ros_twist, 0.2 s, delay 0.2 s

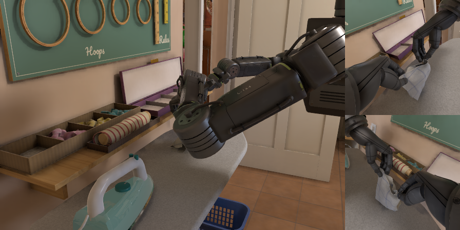R 517 -100 1039, -1 36 -93, 91 38 14, 0, tips 14 38 102, 16 50 105, 3 49 105, -10 44 102, -24 45 92. L 518 -14 1038, -1 -36 -93, -91 38 -14, 0, tips 13 -37 102, 17 -49 106, 4 -48 105, -11 -42 102, -23 -44 92. Base. Camera 37 911 1366, 48 -82 -30, -87 -50 0

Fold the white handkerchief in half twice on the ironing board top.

right_twist: {linear: {x: -0.078, y: 0.000, z: -0.053}, angular: {x: -0.07, y: 0.08, z: 0.08}}
right_gripper: {position: 0.000}
right_thumb: {thumb_x: 0.000, thumb_y: 0.000, thumb_z: 0.000}
right_index: {index_x: 0.000, index_y: 0.000, index_z: 0.000}
right_middle: {middle_x: 0.000, middle_y: 0.000, middle_z: 0.000}
right_ring: {ring_x: 0.000, ring_y: 0.000, ring_z: 0.000}
right_little: {little_x: 0.000, little_y: 0.000, little_z: 0.000}
left_twist: {linear: {x: -0.079, y: -0.003, z: -0.048}, angular: {x: 0.06, y: 0.06, z: -0.07}}
left_gripper: {position: 0.000}
left_thumb: {thumb_x: 0.000, thumb_y: 0.000, thumb_z: 0.000}
left_index: {index_x: 0.000, index_y: 0.000, index_z: 0.000}
left_middle: {middle_x: 0.000, middle_y: 0.000, middle_z: 0.000}
left_ring: {ring_x: 0.000, ring_y: 0.000, ring_z: 0.000}
left_little: {little_x: 0.000, little_y: 0.000, little_z: 0.000}
cmd_vel: {linear: {x: 0.000, y: 0.000}, angular: {z: 0.00}}
